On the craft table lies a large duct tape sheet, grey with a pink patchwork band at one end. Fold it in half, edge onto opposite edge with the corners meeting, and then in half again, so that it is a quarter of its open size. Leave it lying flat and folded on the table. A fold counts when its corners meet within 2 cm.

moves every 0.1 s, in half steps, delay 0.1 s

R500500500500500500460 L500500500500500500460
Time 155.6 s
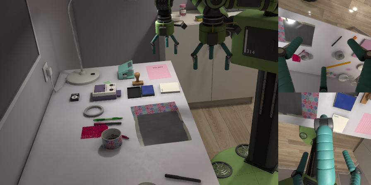C528 R519633596500600500424500565102e549569659 L552608493500600500576500435102e620565500

R498510494497502500460 L497516502504482499460
R493526488493504498460 L494538505510454500460
R492542479489506496464 L489562508517426500460
R488554471487506492500 L487574510520408497476
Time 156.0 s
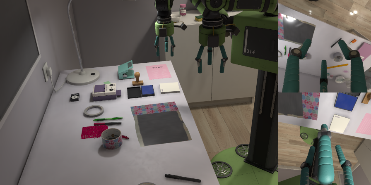C528 R519636594501600497425502566051e548570659 L551612493500600504586502449053e620566499

R489560468487504492500 L488578514522402496500
R489562468487504492500 L492578516522398493500e502516479
R488562471488502494500 L493576520524398489500e504516482
R488560474490500493500 L494576522525398486500e501516484
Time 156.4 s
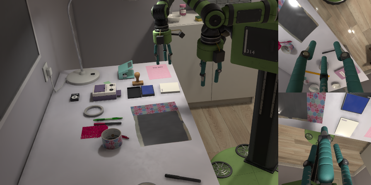C528 R517645590505599491427510568051e542575658 L550624496498599515600502499046e620569495

R485560476491498494500 L495574524525398484500
R482560476494496495500 L496572525526398481500e504526475
R480560477494496495500 L499570528528398477500e505528474
R480560480495494496500 L501568532528398474500e506530471
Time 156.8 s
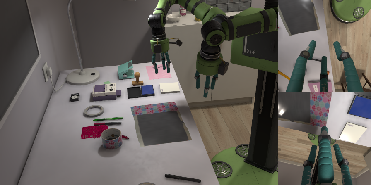C528 R514654586508599487426515566051e536581656 L549635500496596526586490550046e620573492

R482558479496492495500 L502566533528398471500e506532471
R482556479498490497500 L504564535529400468500
R482556476499490498500 L505562536529400466500
R483554470500488500500 L505560536530402463500e508532474
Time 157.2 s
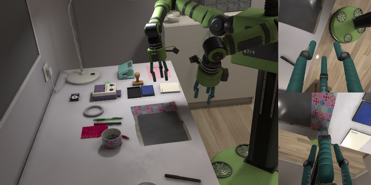C528 R512663583511598485424518562051e530589654 L549645505494592538546469583046e621577488

R486550471503488500500e463578480 L506554535530408463500
R487542472503488500500e466572475 L505546534528416464500
R488536474502488503500e474544475 L506540531526424465500e508524481
R488536474504488505500 L508538534527424462500e508524481
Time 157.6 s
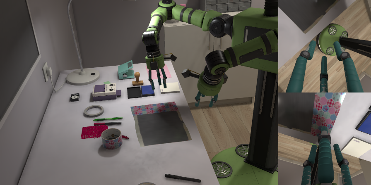C528 R509670578512599488420517557051e525600651 L550653510491587548498452588046e622581485

R488536471504486505500 L510540537529420458500
R486538465506482508500 L512542539532414453500e510526480
R487538462506480508500 L513542540535410446500e508528481
R486536461507480510500 L514542542537410442500
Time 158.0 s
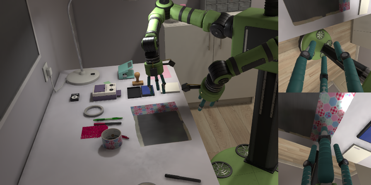C528 R507676574509599492415512551051e521593641 L552659516488581557451445568046e623585482

R484532462508478511500 L512538543537410440500e510530480
R482528463510478513500 L514536545538412437500
R481524464511478514500 L515532544539414436500
R483518470510482513500 L514526535533432448500
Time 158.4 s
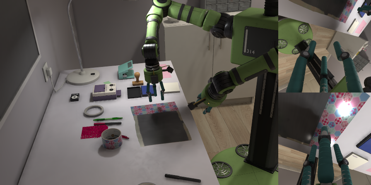C528 R504680568504600498409505541051e517588628 L554665522485574566412459525046e624589480

L508516521522456466500
hold
hold
hold
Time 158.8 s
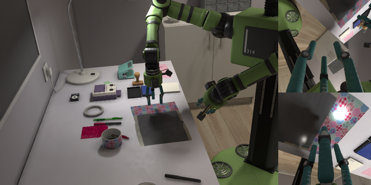C528 R503682566500600500407500537051e516586623 L555667525482570569404472504046e624590479

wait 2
R500502500 L500496500
Re499496498 L500490500e500488500
Re495488494 L500478500e500478500
Re493480488 L500468500e500466500
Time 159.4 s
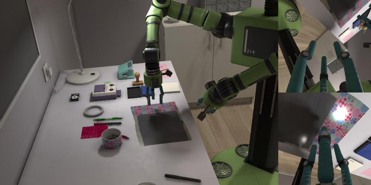C528 R503682566500600500407500537051e516586623 L555666525482570569404472504046e624589479

R500502500e492474483 L500460500e500458500
Re492470479 L500454500e500454500
Re492468479 L500450500e500450500
R500500500e492468479 L500450500e500450500
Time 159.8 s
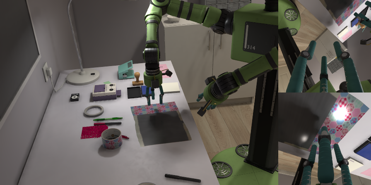C528 R503682566500600500407500537051e515582620 L555660525482570569404472504046e624583479

Re493472480 L500454500e500454500
R500498500e494476485 L500462500e500462500
Re496482488 L500474500
hold
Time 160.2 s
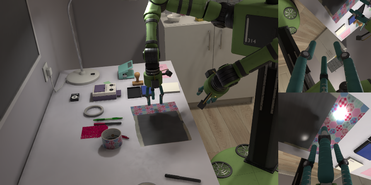C528 R503682566500600500407500537051e514578617 L555653525482570569404472504046e624576479

hold
hold
L500498500
hold
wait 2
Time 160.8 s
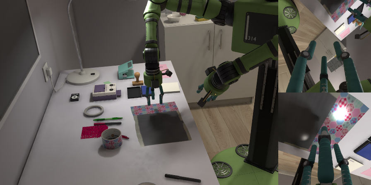C528 R503682566500600500407500537051e513577616 L555652525482570569404472504046e624576479

L498502501500498500500
L498508507503494500500
L495518514506488501500e506524488
L491528522511482502500e511538482
L487538530516474501500e516556475
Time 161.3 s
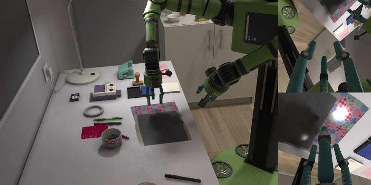C528 R503682566500600500407500537051e513577616 L554654527479568570404471499046e625578478

L482542536521464502500e521570472
L480546540526456501500e529586468
L480544543530448503500e538598467
L477538540534440502500e549608468
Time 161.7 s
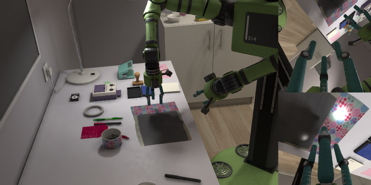C528 R503682566500600500407500537051e513577616 L552661533464560572407473476046e628590473

L478532534538432501500e561616472
L478522521544424502500
L482514506548418501500
L489506486553412500500
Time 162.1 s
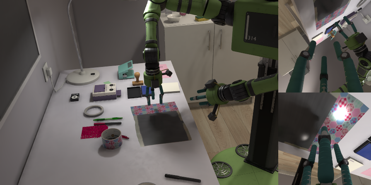C528 R503682566500600500407500537051e513577616 L548665537438544565423481439046e637607470

L498502464554408499500e594622502
L511498442554404499500e600614510
L524494422554402499500e603602518
L539492408554402502500e606594525
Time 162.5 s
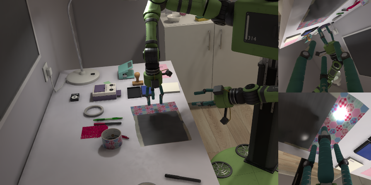C528 R503682566500600500407500537051e513577616 L549665531413530538461504408046e652625470

L555494396551404502500e607584530
L568498391548408504500e604572535
L578498391544414505500e598558534
L585500396538422504500
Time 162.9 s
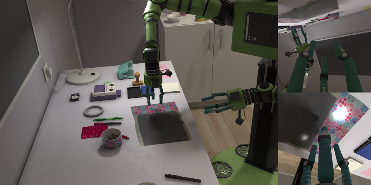C528 R503682566500600500407500537051e513577616 L557664515403525500508530405046e668636474

L586500408532430506500
L583500420526438505500
L574500435521448504500
L559500448515460504500
